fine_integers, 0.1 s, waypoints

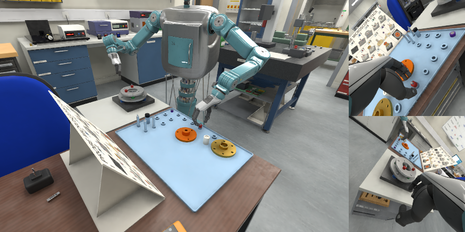R 461 -260 114, 0 1 -100, 53 85 0, 30, tips 16 16 107, 16 78 108, 6 44 74. L 522 394 47, 0 0 -100, -89 46 0, 33, tips 15 -22 124, 24 -71 125, 6 -71 125. Base. Camera 1172 682 514, -70 -48 -53, -58 81 3
46132,-26032,11427,-8594,-30187,-74,2953,1578,1625,10689,1610,7788,10764,614,4366,7425,52195,39398,4742,-16320,26830,-49,3347,1533,-2230,12441,2390,-7066,12514,632,-7088,12525,0,0,0

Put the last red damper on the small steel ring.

46155,-25977,11431,-8593,-30187,-74,2985,1572,1620,10686,1613,7783,10770,616,4368,7438,52060,39442,3742,-16260,26869,-40,3371,1550,-2217,12442,2393,-7068,12511,628,-7088,12524,19,39,0
